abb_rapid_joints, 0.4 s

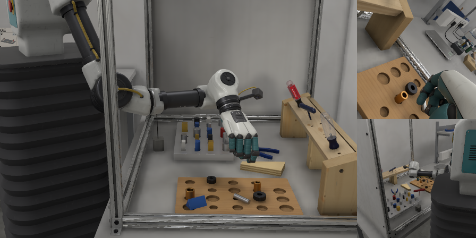R joints 6 26 80 -19 -93 94, 356 -537 857, -7 -12 -99, -16 -98 13, 13, tips 17 27 107, 18 67 108, 6 44 74, -10 40 66, -21 39 59. Torso joints 439. Base. Camera -284 -1327 1315, 46 83 -32, 87 -49 -1
MoveAbsJ [6.1,25.7,80.0,-18.9,-93.3,93.8], vmax, fine, tool0;
g_MoveTo 13.1;
Set_thumb [17.0,27.1,106.7];
Set_index [17.6,66.8,108.2];
Set_middle [6.1,43.6,74.3];
Set_ring [-9.9,40.2,65.8];
Set_little [-21.5,39.1,59.3];
Set_torso [438.8];
Set_base [0.0,0.0,0.0];

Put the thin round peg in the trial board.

MoveAbsJ [8.0,26.1,75.9,-18.2,-98.4,107.7], vmax, fine, tool0;
g_MoveTo 13.3;
Set_thumb [17.0,27.6,106.0];
Set_index [17.5,66.9,108.3];
Set_middle [6.1,43.6,74.5];
Set_ring [-10.0,40.2,65.8];
Set_little [-21.3,39.1,59.4];
